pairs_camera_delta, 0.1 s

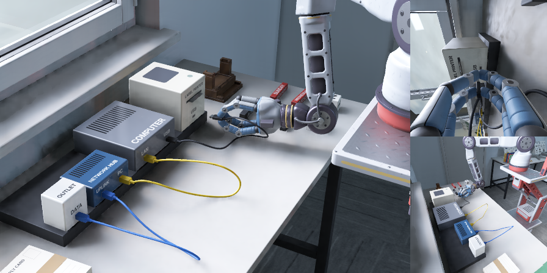R 50 -56 1768, -97 -3 25, 9 88 46, 0, tips 18 -3 145, 18 5 146, -18 8 145, -18 -9 145. Base. Camera 1661, 2 -86 -51

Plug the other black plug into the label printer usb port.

position x=-10 y=+0 z=+7 rotation rx=+0.8 ry=-0.3 rz=+0.6 thumb thumb_x=+0 thumb_y=+32 thumb_z=-25 index index_x=+0 index_y=-44 index_z=-39 middle middle_x=+0 middle_y=-44 middle_z=-35 ring ring_x=+0 ring_y=+44 ring_z=-35
